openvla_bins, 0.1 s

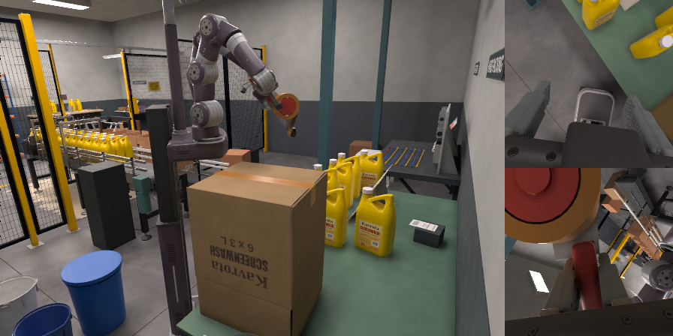R 58 -305 1238, 7 -1 100, -70 71 6, 26. L 76 -330 1609, 36 87 33, 18 28 -94, 93. Base. Camera 806, -3 -96 -29

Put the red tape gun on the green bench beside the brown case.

128 128 129 128 128 128 1 128 128 129 128 128 128 253 134 131 133
